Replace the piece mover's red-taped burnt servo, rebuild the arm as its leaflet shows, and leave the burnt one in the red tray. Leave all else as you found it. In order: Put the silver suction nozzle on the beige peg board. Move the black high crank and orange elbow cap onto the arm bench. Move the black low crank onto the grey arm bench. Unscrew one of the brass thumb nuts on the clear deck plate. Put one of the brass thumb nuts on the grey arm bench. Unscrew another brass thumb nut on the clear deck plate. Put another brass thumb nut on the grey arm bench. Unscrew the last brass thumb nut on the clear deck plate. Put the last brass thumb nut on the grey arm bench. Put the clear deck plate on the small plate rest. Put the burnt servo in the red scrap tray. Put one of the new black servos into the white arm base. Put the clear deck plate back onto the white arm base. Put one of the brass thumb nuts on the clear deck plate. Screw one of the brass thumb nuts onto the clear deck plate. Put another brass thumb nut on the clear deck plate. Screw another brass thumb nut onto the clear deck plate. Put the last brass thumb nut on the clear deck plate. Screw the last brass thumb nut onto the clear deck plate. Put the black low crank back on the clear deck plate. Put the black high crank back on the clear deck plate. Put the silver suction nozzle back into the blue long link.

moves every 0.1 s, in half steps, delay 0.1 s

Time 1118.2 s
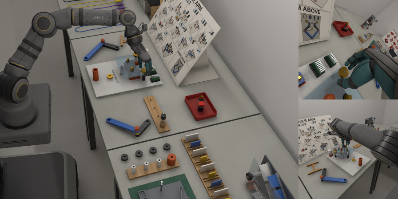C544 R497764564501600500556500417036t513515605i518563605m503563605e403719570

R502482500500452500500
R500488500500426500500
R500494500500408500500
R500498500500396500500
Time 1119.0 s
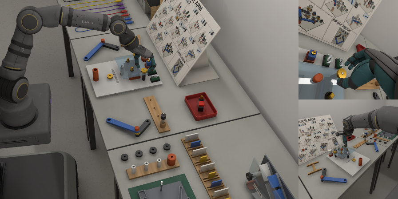C544 R498762564499600500599501483036t513515605i518563605m503563605e395704556

R500494498500390498500
R500494498500390498500
R500496500502390498500
R500496500502390498500
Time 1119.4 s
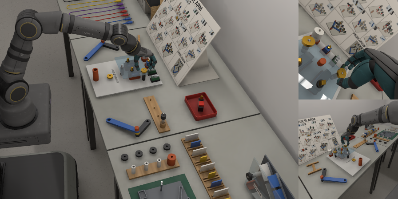C544 R497762564500600499589501547036t513515605i518563605m503563605e399700541

R500498500504390500500e566528478
R502498500502390500500
R502500500502388502500
R500500498502388502500
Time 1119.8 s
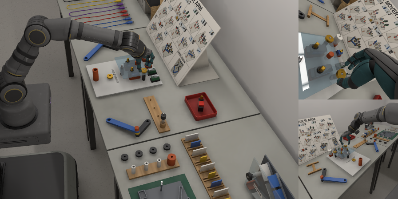C544 R497762564501600499555500583036t513515605i518563605m503563605e406703538

R500500496502398502500
R498500496502414502500
R498504496502438500500
R498512496502462500500
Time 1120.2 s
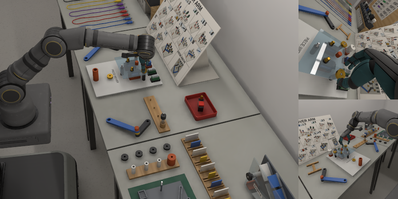C544 R497761564501600500506500600036t513515605i518563605m503563605e419713536

R500518498
R500520498
R500516500
hold
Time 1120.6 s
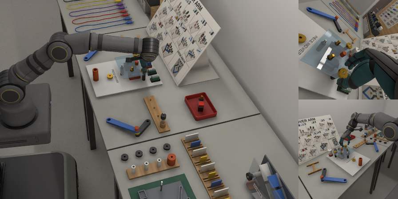C544 R497764564501600500494500600036t513515605i518563605m503563605e424717535

hold
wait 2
Rt500506500i500495500m500495500
hold
Ri500495500
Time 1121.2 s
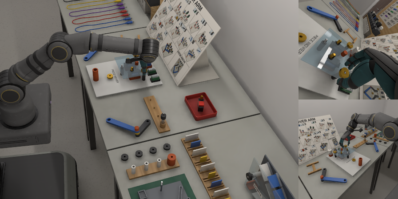C544 R497765564501600501494500600032t513517605i518561605m503561605e424717535

Rt500505500i500495500m500495500
Rt500504500i500495500m500495500
Rt500499500i500495500
Rt500499500i500495500m500495500
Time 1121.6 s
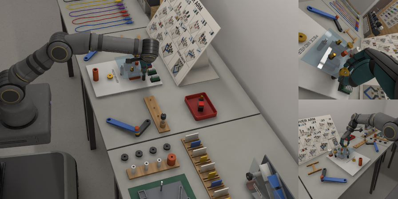C544 R497765564501600500494500600022t513521605i518556605m503555605e423717535

Rt500502500i500499500m501500500
Rt501509498i500496499m501499499
Rt501516496i499493497m501498498
Rt502519494i499490496m500495498
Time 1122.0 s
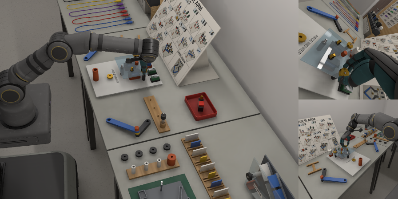C544 R497765564501600500494500600021t513521605i518554606m504554605e423717535

Rt501517495
Ri499490497m500494498
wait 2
R500500500500510500500
R502500500500526500500
R500500500500542500500
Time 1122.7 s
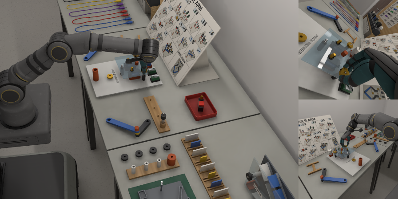C544 R497765564501600500494500600019t513523604i517554605m503554605e423717535

R500500500500554500500
R500500500500562500500
R500498500500566500500
R502498500500568500500
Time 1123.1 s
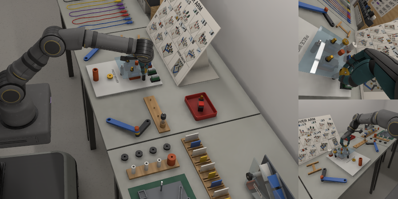C544 R497765564501600500519500598018t512523604i517554605m503554605e417711536

R502500500500568500500
R502500500500568500500
R502500500502568500500
R502500500502568500500
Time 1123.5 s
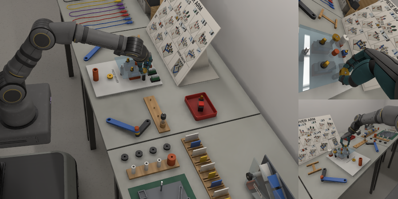C544 R497765564501600500552500585018t512523604i517554605m503554605e409705537

R502498500502566500500e456480520
R502498500500566500500
R502498500500566500500
R502498500500568500500
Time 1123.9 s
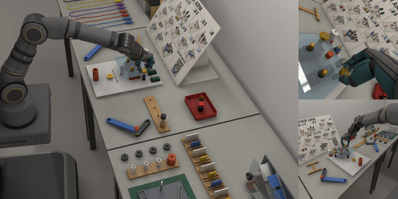C544 R497765564500600501579499562018t512523604i517554605m503554605e402701540

R502500498500568500500
R502500498500568500500
R502500498500568500500
R502500498500568500500
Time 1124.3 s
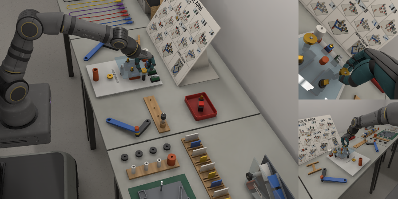C544 R497765565500600500596500526018t512523604i517554605m503554605e397701545

R500500498500568500500
R500500498500568500500
R500500498500568498500
R500500498500568498500e494538572
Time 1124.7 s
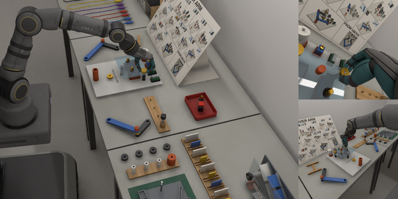C544 R498765565500600500600500491018t512523604i517554605m503554605e395703554

R500500498500568498500
R500500498500568500500
R500500498500568500500
R500500498500568500500
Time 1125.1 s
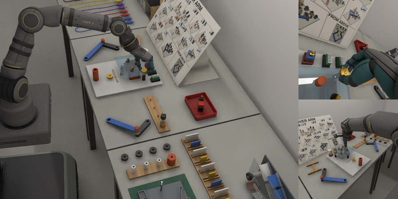C544 R498765564501600500590500457018t512523604i517554605m503554605e396710564

R500500498500568500500t503516495
R500500498500566500500
R500500498500562500500
R500500498500550500500
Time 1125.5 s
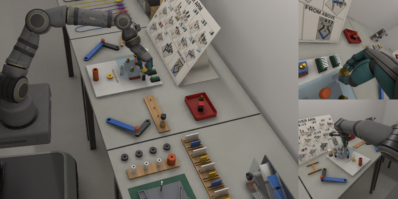C544 R498765564501600500572500431018t513523604i517554605m503554605e399716569

R500500498500532500500
hold
hold
hold
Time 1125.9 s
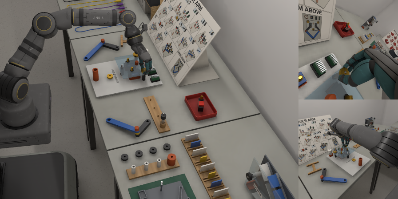C544 R498765564501600500556499417018t514523604i517554605m503554605e403721571

hold
Rt500512497i500492498m500496499
Rt500504499i500497499m500499499
Rt500499500i500501500m500501500
Rt500499500m500501500
Rt500498500i499502500m500502500
Rt500498500i500502500m500503500
Rt500494500i500506500m500507500
Rt500493500i500508500m500507500
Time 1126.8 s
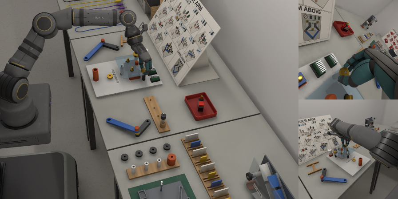C544 R498765564501600500555499417023t514521604i517557605m503556605e403721571

Rt499495500i500506500
hold
hold
R500492498
R500484498500498500500
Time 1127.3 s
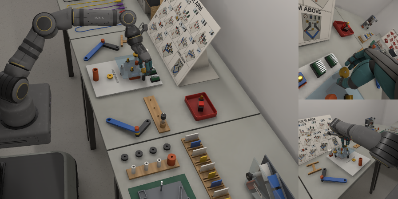C544 R498765564501600500555499417036t513515604i518564606m503563605e403721571

R500478498500484500500
R502478498500466500500
R502484500500438500500
R500492500500416500500
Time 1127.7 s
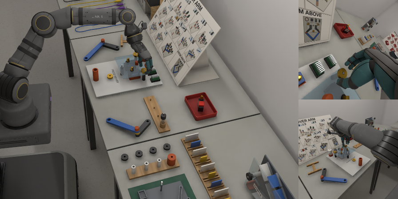C544 R498762564501600500563499422036t513515604i518564606m503563605e401717569

R500496498500400500500
R500500500500394500500
R500500500500392500500
R500500500500390500500
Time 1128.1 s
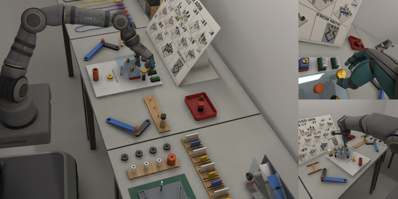C544 R498762564500600500590500456036t513515604i518564605m503563605e396709562

R500498498500390498500
R500496498500390498500
R500494498502390498500
R500492500502390498500
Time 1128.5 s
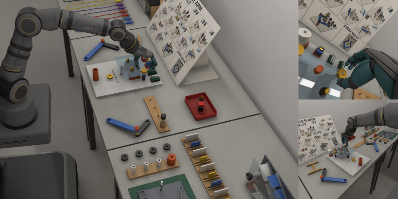C544 R498762564500600500599500512036t513515604i518564605m503563605e396701547

R500494500502390498500e550512462
R500496500502390498500
R500498500502390500500
R500498500502388500500
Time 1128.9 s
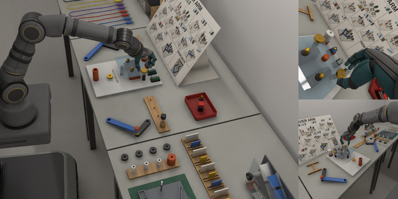C544 R497762564501600499572500570036t513515604i518564605m503563605e405703539

R500498498502388502500
R500500498502390502500
R500502496502406502500
R500504496502424502500
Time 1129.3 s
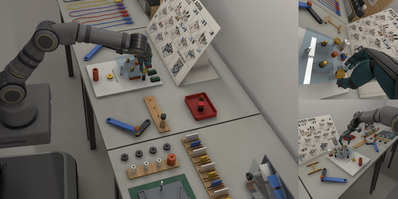C544 R497761565501600499521501598036t513515604i518564605m503563605e418712536

R498508496502452502500
R498516498
R498520498500490500500
R500522498
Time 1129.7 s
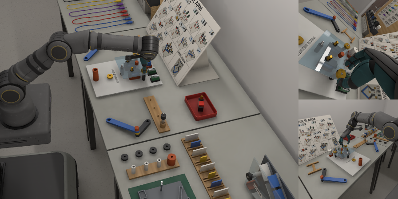C544 R497762564500600500495500600036t513515604i518564606m503563605e423718535

hold
hold
hold
hold
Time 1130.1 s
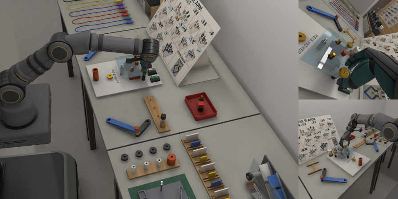C544 R497765564501600500494500600036t513515604i518564605m503563605e424718535

hold
Rt500506500i500494500m501496500
hold
Rm500496500
Rt500504500i500494500m500496500
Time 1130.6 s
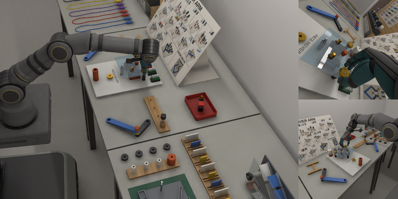C544 R497765564501600500494500600028t513519604i518559606m504560605e424718535

Rt500504500i500494500m500496500
R500500500t500499500i500494500m500496500
Ri500498500m500496501
Rm500496501
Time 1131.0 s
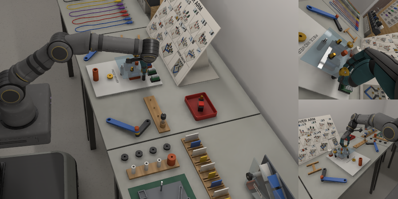C544 R497765564501600500494500600023t513520605i518555606m504556605e424718535

Ri500500499m500495500
Rm500494500
Rt500505499i500495499m500498499
Rt501512498i500491498m500497498
Rt501517496i499488497m500495497
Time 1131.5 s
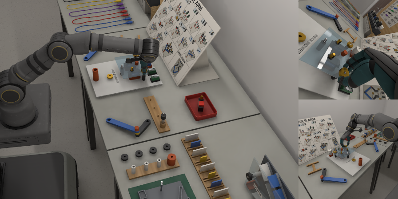C544 R497765564501600500494500600021t513520604i518554605m503552606e424718536

Rt501514496i499490497
Rt500511497i499492497m500496498
R500500498500508500500
R500500498500524500500
R500500500500542500500i500492498
R502500500502556500500
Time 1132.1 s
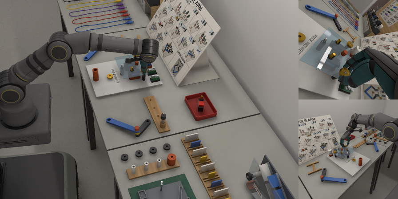C544 R497765564500600500497500600019t513521604i518553605m503552605e423717536

R502498500502562500500
R502498500502566500500
R502498498500566500500
R502498498500568500500
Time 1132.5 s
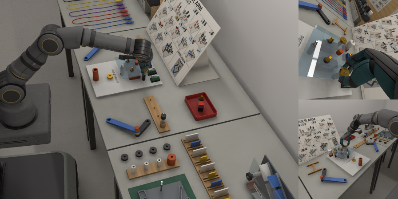C544 R497765564500600500527499596019t512521604i518552605m503552605e415710536

R502498500500568500500e448468518
R502498500500568500500
R502498500500568500500
R502498500500566500500t503511498
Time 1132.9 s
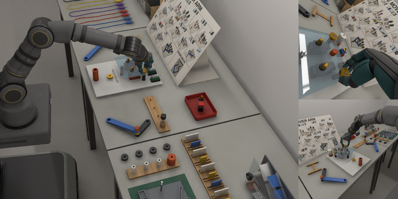C544 R498765565500600500563500578019t512521604i518552605m503552605e406704539

R502498500500566498500
R502498500500566498500m501497499
R502498500500568498500
R504498500502568500500t503513497i499491497
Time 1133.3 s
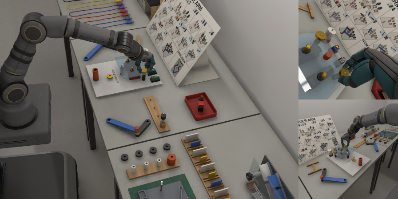C544 R498765565500600500584500555019t512521604i518552605m503552605e401702541

R504500500502568500500t503515496i499490496m500496498
R504500500500568500500t503516495i499489496m500495498
R504500500500568500500
R502498498500568500500t503517495m500496499e484520566
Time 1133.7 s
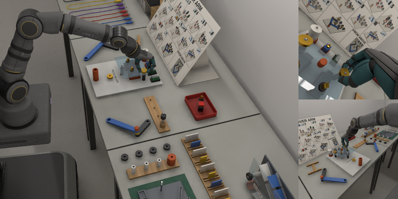C544 R498765565500600501598500522018t512521604i518551605m503552605e397701546

R502498498500568500500
R502498498500568500500
R502498498498568500500
R502498498498568500500
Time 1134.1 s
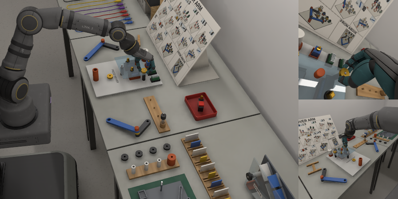C544 R498765564500600501598500482018t512521604i519551605m503552605e395706558

R502498498498568500500
R502498498500568500500
R502500498500568500500
R502500498500568500500
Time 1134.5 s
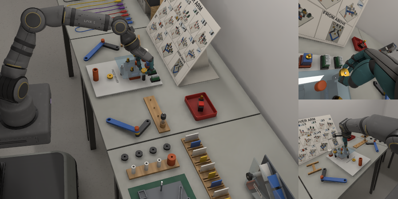C544 R498765564501600501586500449018t512521604i519551605m503552605e397713567

R502500498500566500500
R502500498500562500500
R502500498500550502500
R502500498500534502500t505517496
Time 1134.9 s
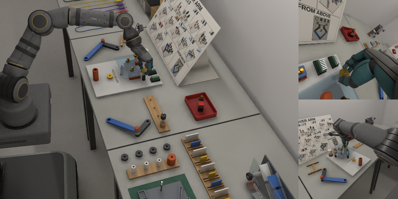C544 R498765564501600501567500425018t511521604i519551605m503552605e401718571

hold
hold
hold
hold
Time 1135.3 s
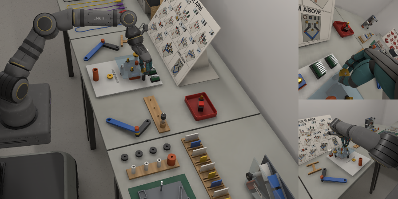C544 R498765564501600500555500416018t512521604i519551605m503552605e404722572

R500500498500500500500
Rt506517495
hold
hold
